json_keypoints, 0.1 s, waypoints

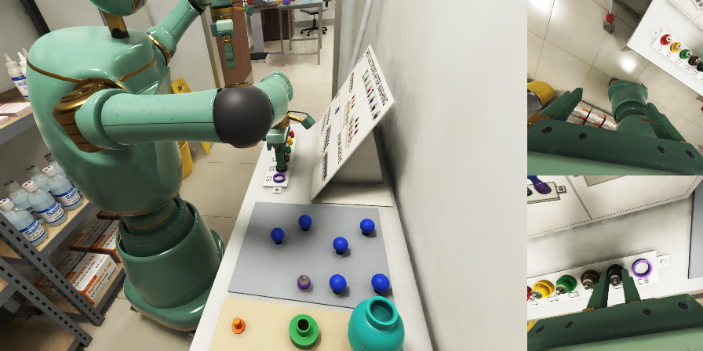R 479 -106 35, 1 0 -100, -29 -96 0, 23. L 374 227 249, 0 0 -100, 0 -100 0, 110. Camera 410 -754 489, 2 79 -61, 99 -10 -11
{"right": {"points": [477.7, -105.8, 154.9, 485.4, -85.8, 34.9, 472.8, -126.8, 34.9]}, "left": {"points": [374.3, 226.6, 369.1, 374.2, 161.6, 249.1, 374.0, 291.6, 249.1]}}

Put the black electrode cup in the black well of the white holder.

{"right": {"points": [477.3, -105.6, 149.7, 483.6, -89.8, 29.7, 473.6, -122.4, 29.7]}, "left": {"points": [374.3, 226.8, 369.1, 374.1, 161.9, 249.0, 374.0, 291.9, 249.1]}}
